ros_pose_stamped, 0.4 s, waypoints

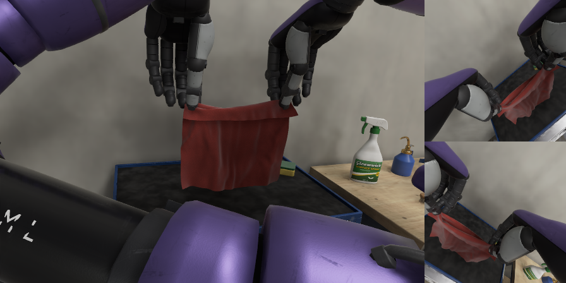R 632 163 317, 1 3 -100, 100 2 1, 0, tips 26 72 215, 37 95 219, 7 91 217, -22 90 213, -48 94 191. L 633 397 317, 0 -3 -100, -99 12 0, 0, tips 26 -73 216, 37 -95 220, 7 -92 217, -22 -89 213, -48 -93 191. Camera 12 541 431, 90 -29 -32, -29 -96 5
right_pose: {position: {x: 0.6315, y: 0.1631, z: 0.3169}, orientation: {x: -0.700, y: -0.714, z: -0.015, w: 0.008}}
right_gripper: {position: 0.0000}
right_thumb: {thumb_x: 0.0264, thumb_y: 0.0723, thumb_z: 0.2154}
right_index: {index_x: 0.0369, index_y: 0.0951, index_z: 0.2193}
right_middle: {middle_x: 0.0069, middle_y: 0.0915, middle_z: 0.2168}
right_ring: {ring_x: -0.0219, ring_y: 0.0902, ring_z: 0.2126}
right_little: {little_x: -0.0483, little_y: 0.0942, little_z: 0.1909}
left_pose: {position: {x: 0.6328, y: 0.3972, z: 0.3170}, orientation: {x: 0.663, y: -0.748, z: 0.010, w: 0.011}}
left_gripper: {position: 0.0000}
left_thumb: {thumb_x: 0.0258, thumb_y: -0.0731, thumb_z: 0.2157}
left_index: {index_x: 0.0369, index_y: -0.0952, index_z: 0.2198}
left_middle: {middle_x: 0.0071, middle_y: -0.0921, middle_z: 0.2174}
left_ring: {ring_x: -0.0219, ring_y: -0.0893, ring_z: 0.2127}
left_little: {little_x: -0.0477, little_y: -0.0928, little_z: 0.1914}

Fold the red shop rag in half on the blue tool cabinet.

right_pose: {position: {x: 0.6709, y: 0.1635, z: 0.2711}, orientation: {x: -0.700, y: -0.714, z: -0.015, w: 0.009}}
right_thumb: {thumb_x: 0.0287, thumb_y: 0.0897, thumb_z: 0.2092}
right_index: {index_x: 0.0358, index_y: 0.0824, index_z: 0.2147}
right_middle: {middle_x: 0.0071, middle_y: 0.0897, middle_z: 0.2160}
right_ring: {ring_x: -0.0219, ring_y: 0.0901, ring_z: 0.2126}
left_pose: {position: {x: 0.6709, y: 0.3978, z: 0.2715}, orientation: {x: 0.663, y: -0.748, z: 0.011, w: 0.012}}
left_gripper: {position: 0.0001}
left_thumb: {thumb_x: 0.0287, thumb_y: -0.0916, thumb_z: 0.2088}
left_index: {index_x: 0.0356, index_y: -0.0809, index_z: 0.2146}
left_middle: {middle_x: 0.0074, middle_y: -0.0901, middle_z: 0.2161}
